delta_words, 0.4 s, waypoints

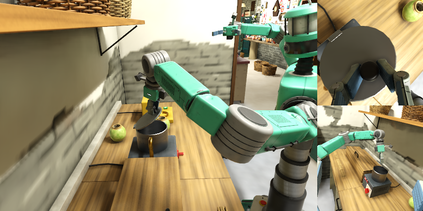R 355 73 1140, -50 7 -86, -86 1 50, 116. L -41 315 735, -12 91 41, 51 -30 81, 23. Base. Camera 1476, -2 38 93, 100 6 0

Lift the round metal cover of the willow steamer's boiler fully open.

R right 1 L left 50 up 34 away 2 tipaway 9 ccw 10 tipright 11 close 3 B500500500
